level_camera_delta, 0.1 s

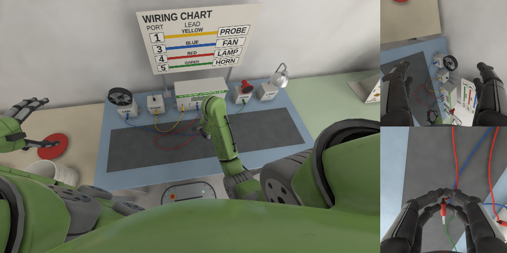R 89 713 320, 0 100 0, -47 0 88, 0, tips 18 -6 146, 18 6 146, -18 11 146, -18 -13 146. L -487 429 232, 1 71 71, 4 -71 71, 126, tips 18 74 147, 18 -74 147, -18 -74 147, -18 74 147. Base. Head -9 63. Camera 778, 0 89 45, 100 0 0

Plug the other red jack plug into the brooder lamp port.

R501499501500499499501t500505498i500493497m500491496r500510496 L500500500500500500500 B500500500
